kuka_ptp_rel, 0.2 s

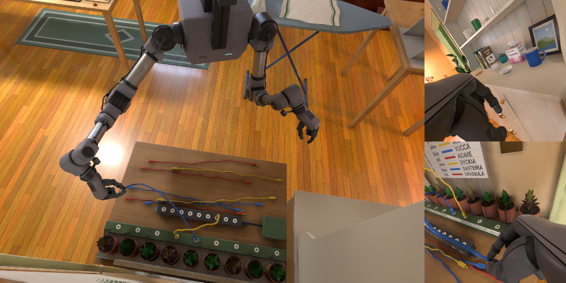R joints 35 46 67 77 -83 11, 570 -494 145, -8 69 -72, 97 -10 -21, 0, tips 14 39 123, 21 54 125, 5 45 62, -12 43 56, -28 40 51. L joints 11 0 127 -24 -87 30, 496 341 180, 32 6 -94, -75 -60 -29, 10, tips 15 -28 124, 22 -64 125, 5 -43 74, -11 -40 66, -27 -38 59. Torso joints 458. Base. Camera 955 -227 1158, -47 13 -87, 20 98 3

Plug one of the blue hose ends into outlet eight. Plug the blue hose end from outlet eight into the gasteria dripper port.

R: PTP_REL {A1 -1.55, A2 0.19, A3 2.57, A4 -0.82, A5 0.79, A6 1.00}
L: PTP_REL {A1 -0.04, A2 0.14, A3 0.06, A4 0.09, A5 -0.06, A6 0.05}
L: GRIP(10.6)
